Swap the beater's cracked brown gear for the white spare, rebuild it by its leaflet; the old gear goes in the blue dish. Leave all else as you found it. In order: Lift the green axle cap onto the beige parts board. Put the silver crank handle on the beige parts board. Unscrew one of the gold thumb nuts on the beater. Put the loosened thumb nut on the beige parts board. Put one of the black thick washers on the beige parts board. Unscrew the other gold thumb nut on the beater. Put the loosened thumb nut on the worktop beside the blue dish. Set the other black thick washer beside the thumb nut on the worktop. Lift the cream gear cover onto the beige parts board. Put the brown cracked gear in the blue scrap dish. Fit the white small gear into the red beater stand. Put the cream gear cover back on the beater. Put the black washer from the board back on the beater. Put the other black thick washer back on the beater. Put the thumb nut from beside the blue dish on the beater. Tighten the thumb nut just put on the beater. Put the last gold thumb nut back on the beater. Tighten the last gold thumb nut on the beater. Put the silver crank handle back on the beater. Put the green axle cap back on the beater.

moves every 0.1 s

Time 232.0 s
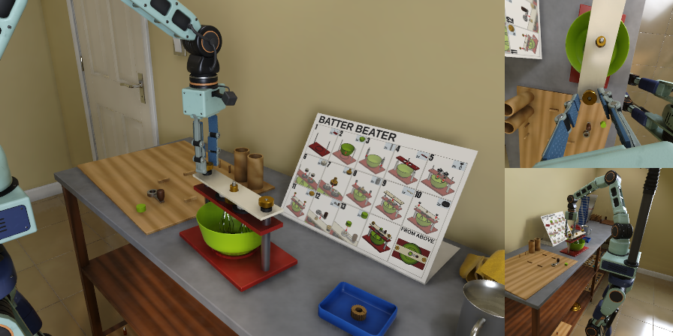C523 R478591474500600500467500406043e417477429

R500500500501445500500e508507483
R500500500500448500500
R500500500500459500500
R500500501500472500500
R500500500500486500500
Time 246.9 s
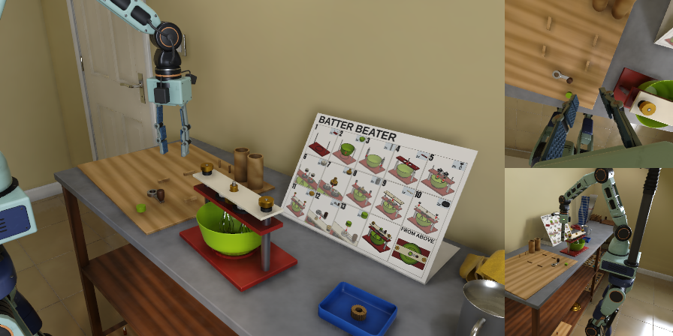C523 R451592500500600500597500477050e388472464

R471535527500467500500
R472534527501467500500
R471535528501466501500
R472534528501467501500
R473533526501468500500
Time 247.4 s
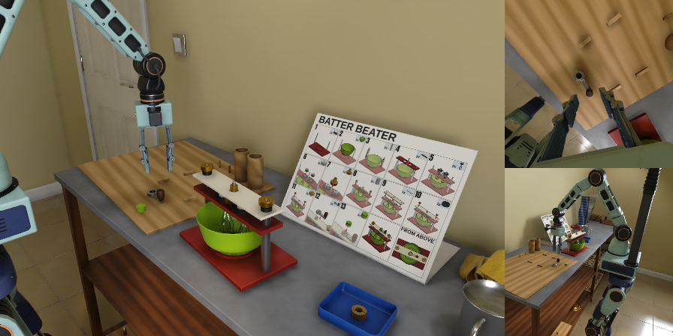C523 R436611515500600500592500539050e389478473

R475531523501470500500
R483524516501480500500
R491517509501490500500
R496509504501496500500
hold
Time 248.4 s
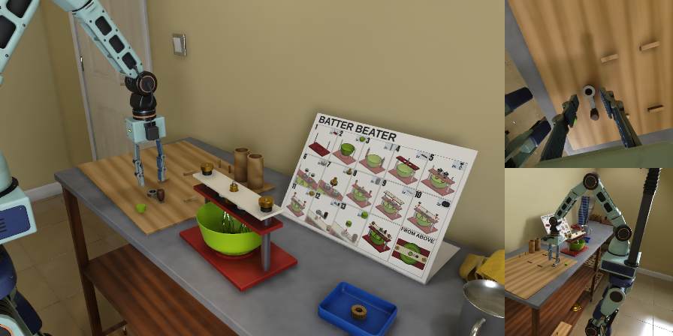C523 R429623521500600500578499562050e392483480

R501520499
R500520499
R500517500
R500512500500500500500
R500506500
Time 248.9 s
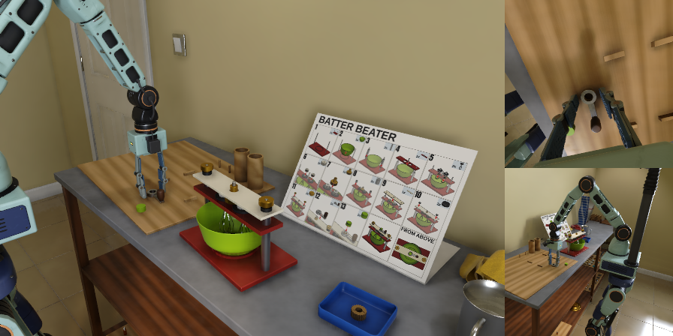C523 R429632520500600500578500562050e395489485

hold
hold
R500500500500500500460
R500500500500500500460
R500500500500500500460
R500500500500500500461
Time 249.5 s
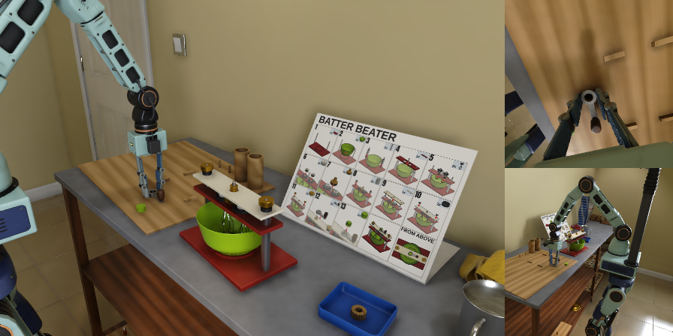C523 R429632521500600500578500562032e395489485

hold
hold
hold
hold
R500494500
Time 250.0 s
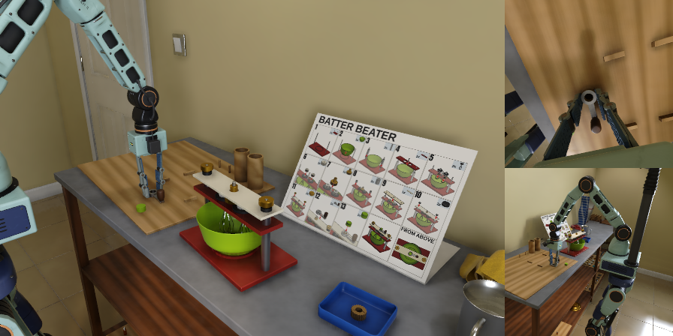C523 R429632520500600500578500562032e395489485

R500488500
R500485500
R500486500
R500491500
hold
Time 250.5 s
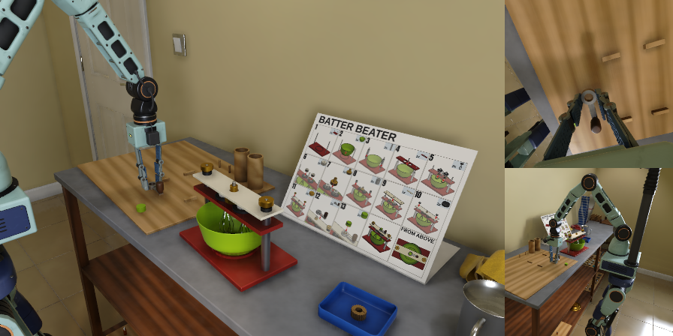C523 R429626520500600500578500562032e393485482

hold
R504489496
R509476491
R516466483
R521461477
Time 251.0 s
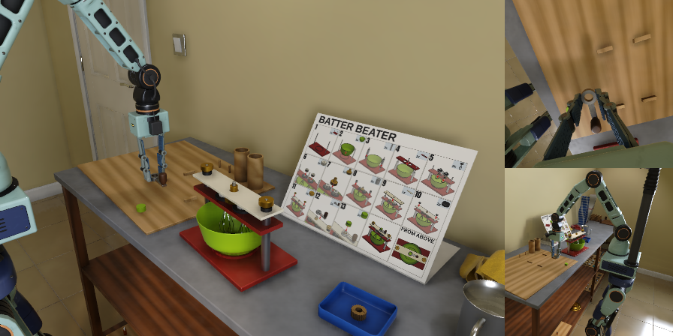C523 R434615515500600501578499562032e392480476

R524458475
R525457474
R525458474
R524458474
R526460473
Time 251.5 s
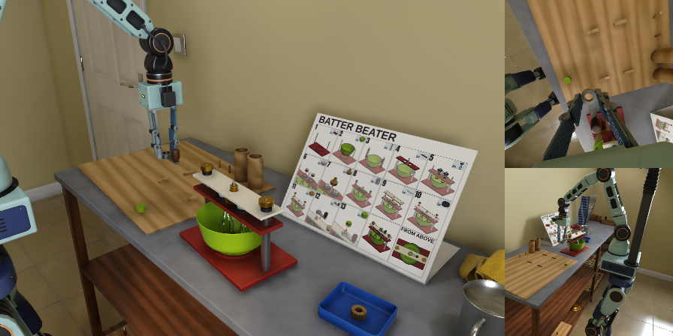C523 R448591501500600501579499562032e390471460

R527463472
R531471468
R534480464
R537489462
R538494461
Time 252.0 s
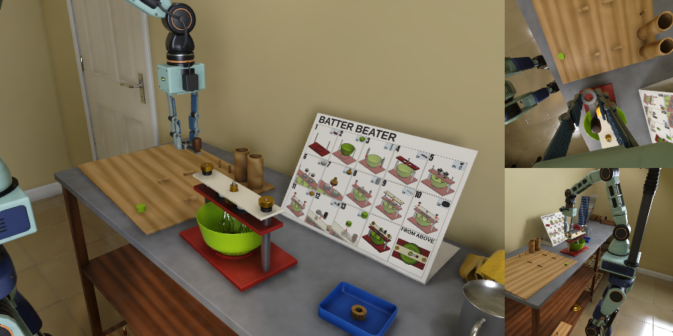C523 R466580483500600500579500562032e393469452

R538496460
R537496460
R537495461
R538496460
R536496461
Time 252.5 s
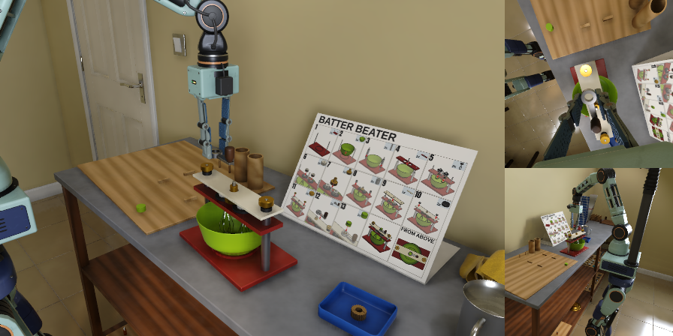C523 R486577461499600500579500562032e405473450

R534496464
R526497473
R516499483
R508499492
hold
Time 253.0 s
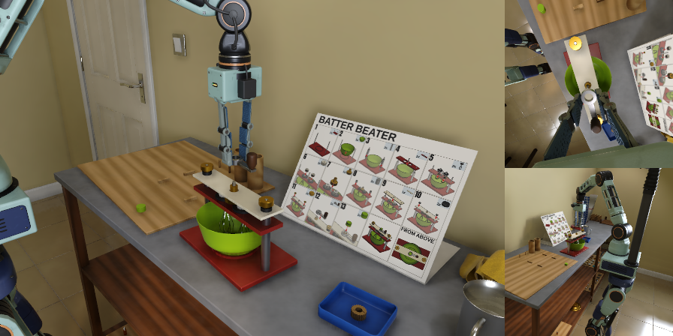C523 R496576450500600500579500562032e413478448

hold
hold
R497510502
R495520504
R496525503
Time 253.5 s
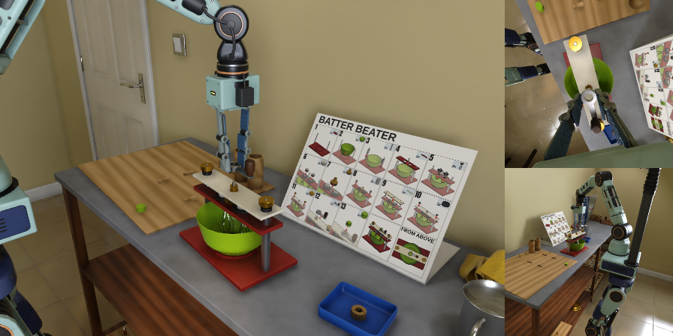C523 R495580451500600500579500562032e414478449

R499525501
R500521500
R500515500
R499510500
R500509500
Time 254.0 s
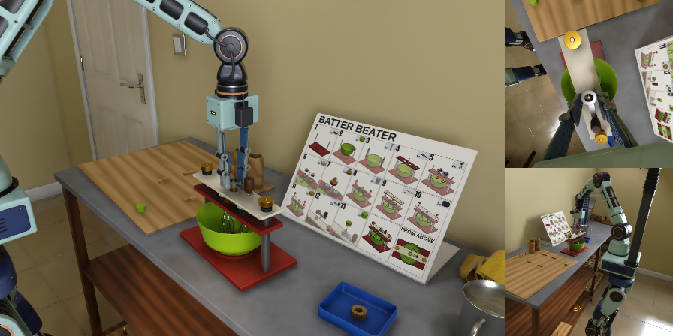C523 R495591451500600500579500562032e417481450

R500509500
R500509500
R500505500
R500502500
hold
hold
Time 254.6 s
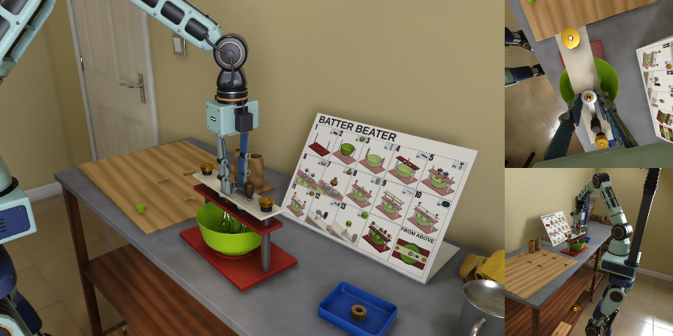C523 R495594451500600500579500562032e418481451

R500502500500500500518
hold
hold
hold
hold
hold
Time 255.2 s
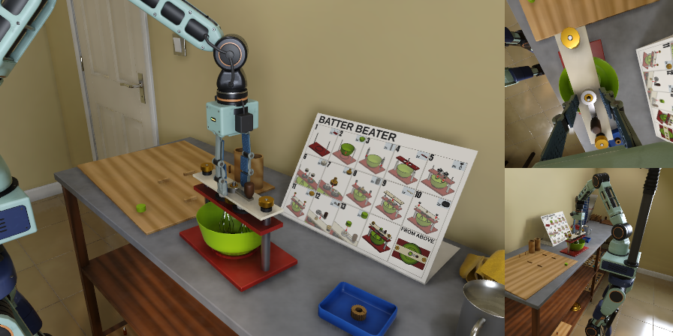C523 R495594451500600500579500562050e418481451

R500494500
R500481500
R496468503
R487461508
R476469516500500501494
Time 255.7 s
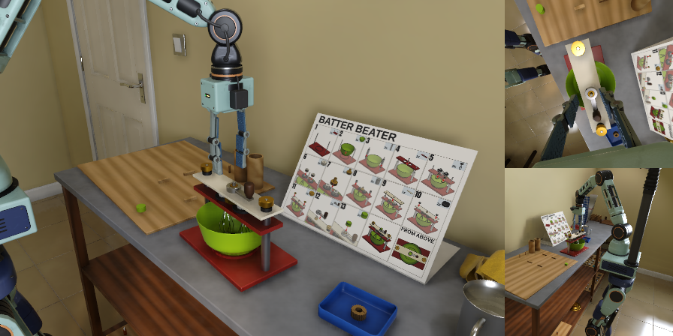C523 R493582453501600500579500562050e412477449

R464485525
R457497530
R453500531
R454500531500500500500
R455501531
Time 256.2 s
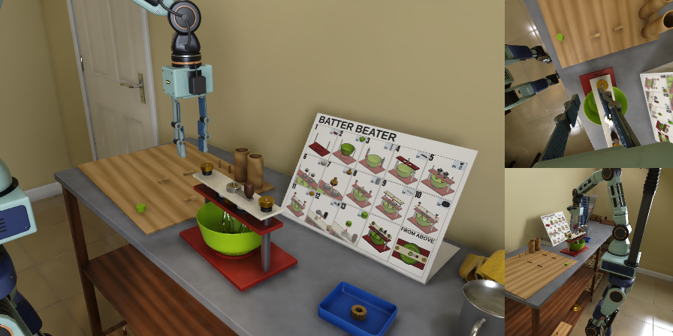C523 R468578470501600500579499562044e394469448

R456508530
R458517528
R462528525
R468537522
R471542519
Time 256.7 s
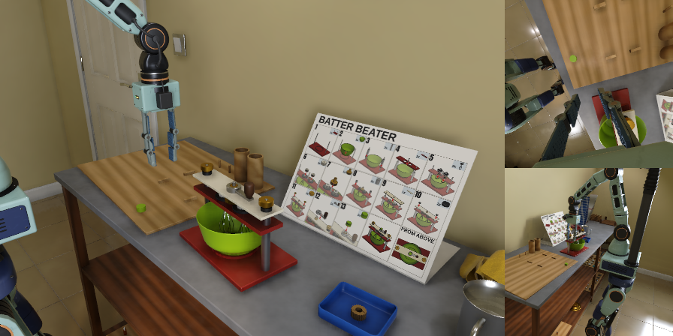C523 R447592483500600500579500562044e387467449

R472543518
R472543518
R472543519
R473542518
R473541517
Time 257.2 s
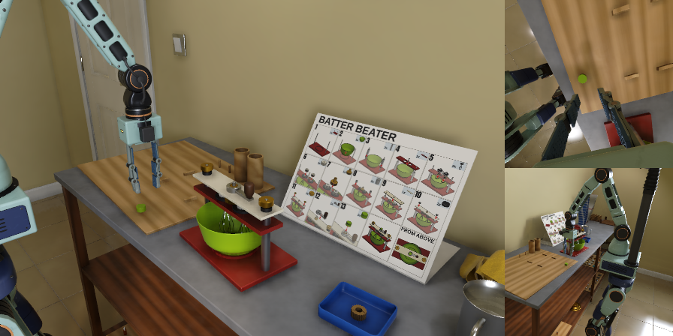C523 R432616493500600500579500562044e391473463

R478535514
R487525509
R494515505
hold
hold
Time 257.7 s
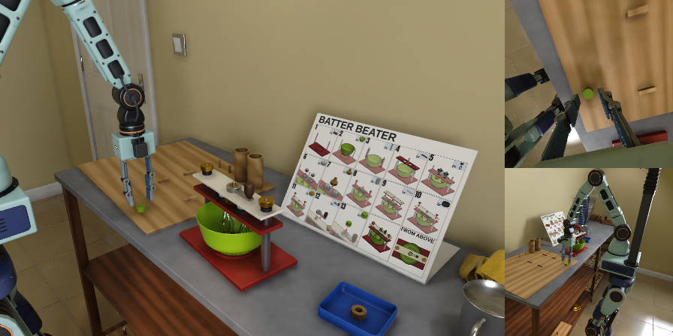C523 R427625496500600500579500562044e394478471

hold
R500500500
R500504500
R500512499
R500515499
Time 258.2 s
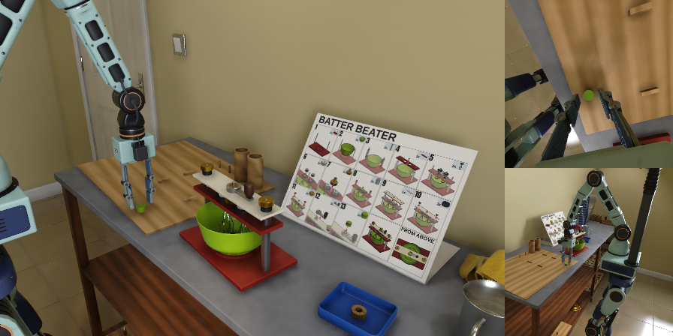C523 R427629496500600500578500562044e395479472

R500514500
R500509500
R499504500
hold
R500500500
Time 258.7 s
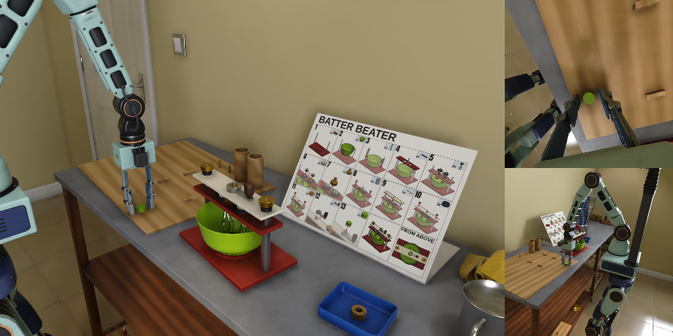C523 R427632496500600500578500562044e398482475

R501500500500500500460
R501500500500500500460
R500500500500500500460
hold
hold
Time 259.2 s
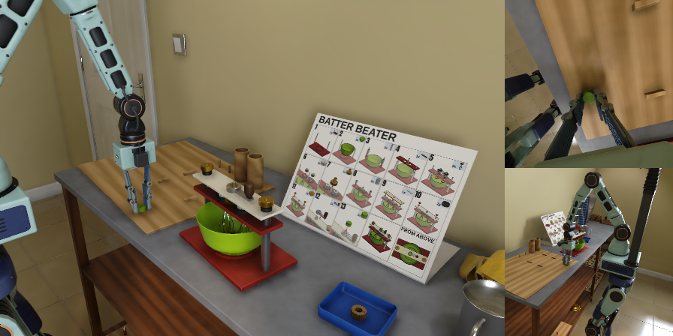C523 R427632496500600500578500562024e398482475

hold
hold
hold
R500494500
R500488500
R500485499
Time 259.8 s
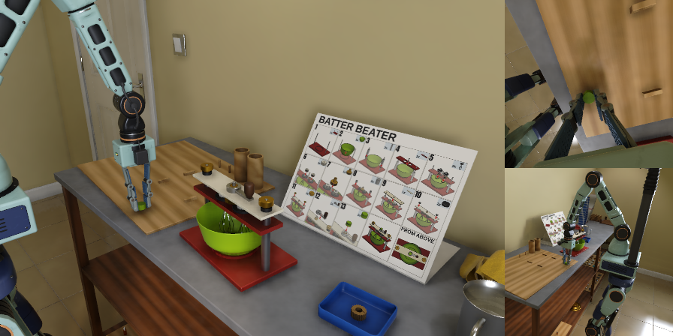C523 R427630496500600500579500562024e396480473

R500487500
R500492500
hold
hold
hold
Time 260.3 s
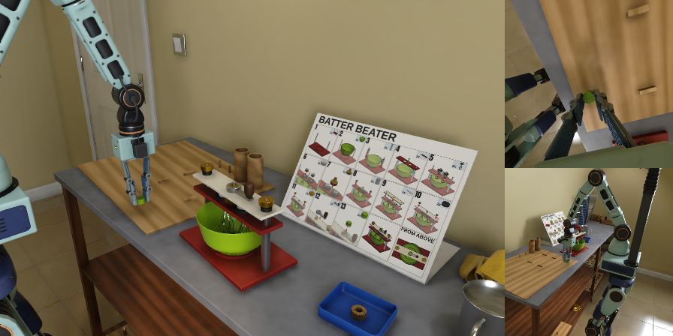C523 R427626496500600500578500562024e394478471

R504489497
R510476493
R518466487
R526461483
R530458481
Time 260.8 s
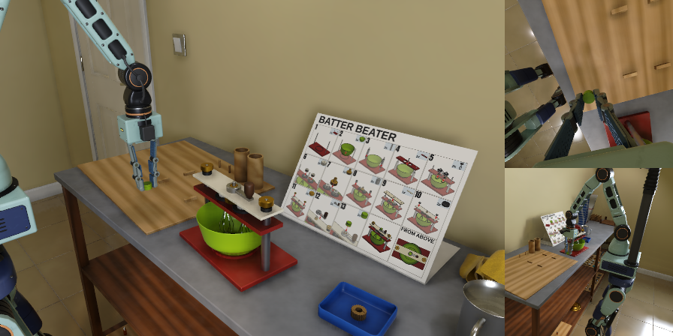C523 R436610490500600501578499562024e391472461

R529458481
R529458481
R530457480
R529458481
R530460480
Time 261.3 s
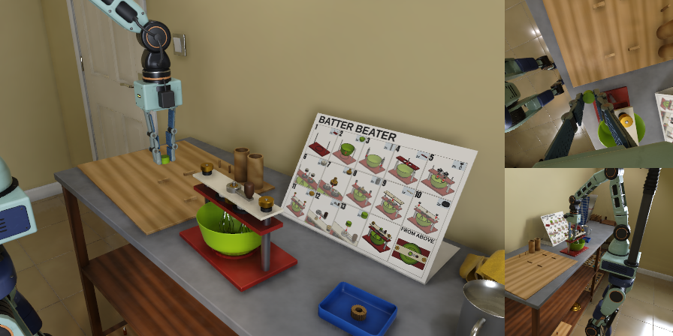C523 R451587480500600501579500562024e387467448

R533467478
R538475475
R542488473
R544497471
R546501470
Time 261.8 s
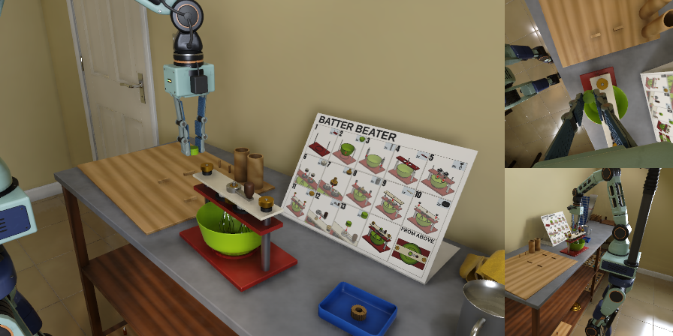C523 R473578465499600500579501562024e395469448

R547501469
R545501470
R541500473
R531500479
R520501486
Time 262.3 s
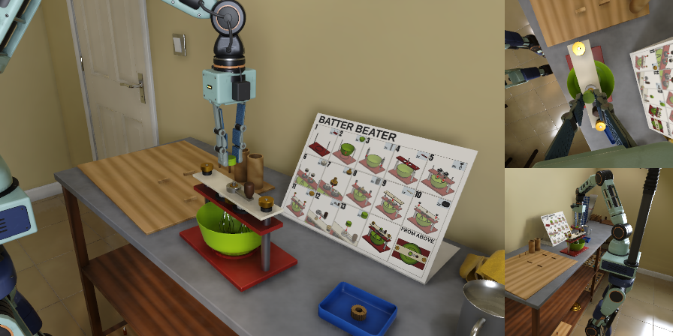C523 R494578452499600500579501562024e411477449

R509500493
hold
hold
hold
R499511502
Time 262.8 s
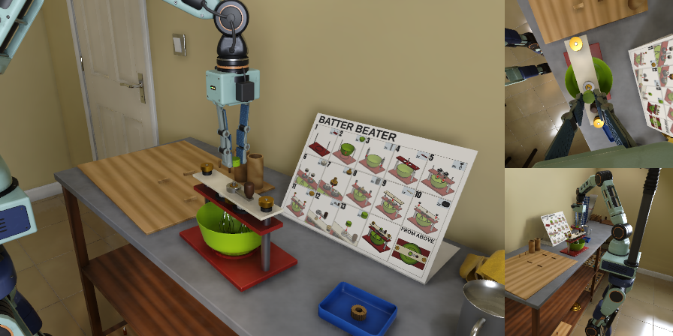C523 R495578451500600500579500562024e413478449

R498521503
R498523502
R499519501
R500514500
R500510500
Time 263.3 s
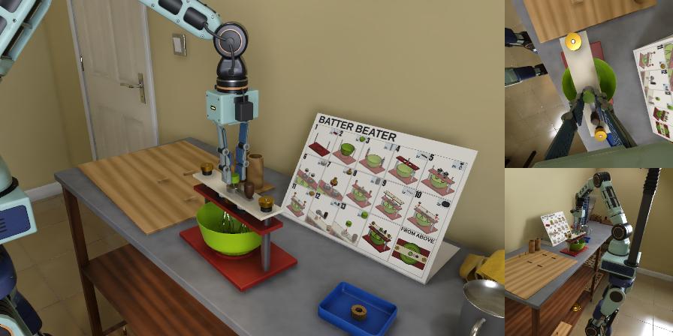C523 R495589451500600500579500562024e416480451

R500508500
R500507500e503501497
hold
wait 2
R500504500
R500505500
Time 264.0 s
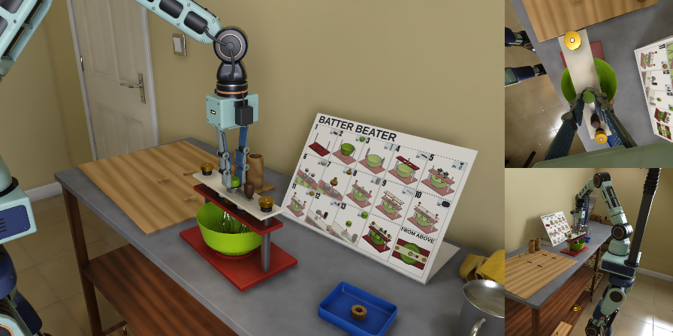C523 R495590451500600500578500562024e417480450

R500506500
R500507500
hold
hold
R499505500
R499503500
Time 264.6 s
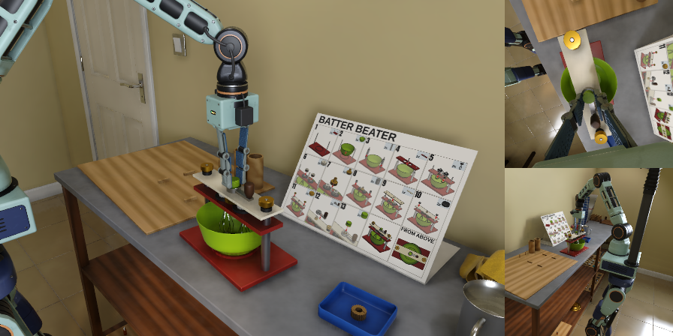C523 R495590451500600500579500562024e417481450

R499501500
R499499500
hold
hold
hold
R499500500500500500520
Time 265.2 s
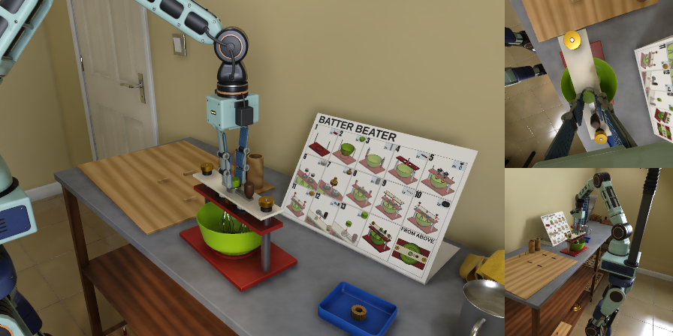C523 R495590451500600500578500562024e417480450

hold
R500500500
hold
hold
hold
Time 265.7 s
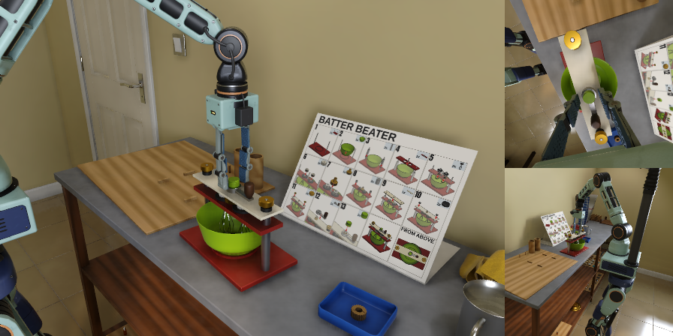C523 R495590451500600500578500562044e417480450

R500487500
R499473500
R495461499
R489455498500500500540
R476459496500500500540
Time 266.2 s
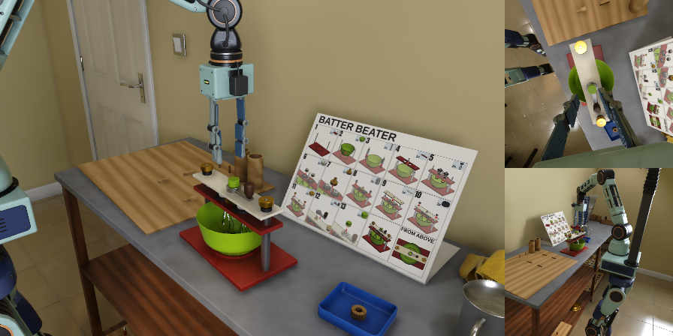C523 R491573451501600500579499562051e410475447

R465467494500500501540
R465475494500500501533
R473483494
R485492497
hold
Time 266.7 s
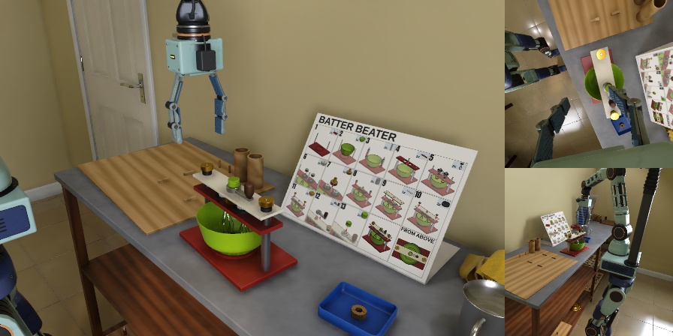C523 R477563448500600500579500562090e394467441

hold
hold
hold
hold
hold
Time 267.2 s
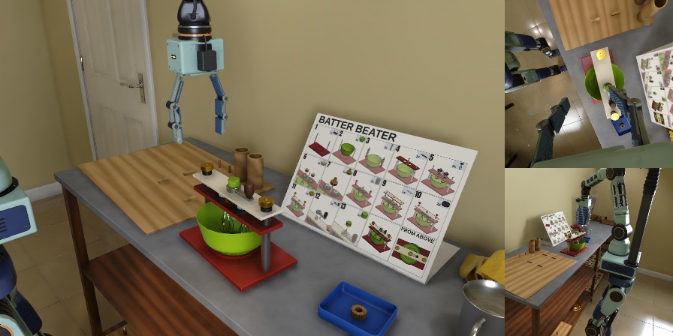C523 R478563448500600500579500562090e394467441

hold
hold
hold
hold
hold
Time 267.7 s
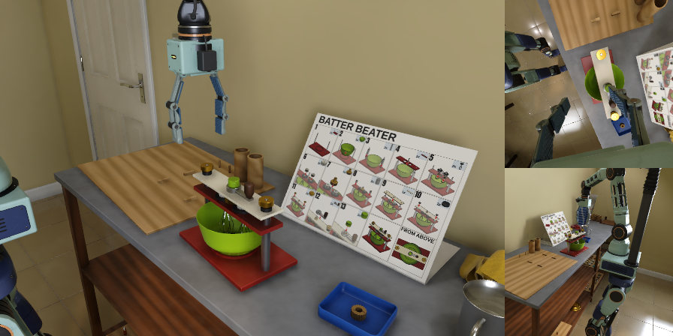C523 R478563448500600500579500562090e394467441

done
